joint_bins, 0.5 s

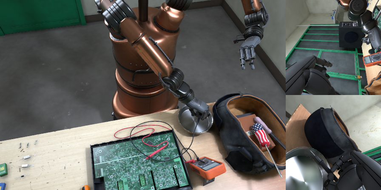R joints -10 62 11 83 -42 0 -9, 605 106 70, 23 8 -97, 56 80 20, 0, tips 15 29 90, 15 46 92, 5 37 56, -8 35 50. L joints -12 21 -44 113 -75 -61 3, 553 266 286, 79 -7 -61, -35 77 -54, 61, tips 12 10 103, 13 -89 104, 6 -37 62, -8 -34 55. Torso joints 45. Camera 1043 -228 895, -59 12 -80, 21 98 0

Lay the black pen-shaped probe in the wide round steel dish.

127 138 120 126 129 117 128 0 128 128 128 128 128 128 128 128 128 128 128 128 128 128 128 128 128 128 128 193 128 128 128 128 128 128 128 128 128 128 128 128 128
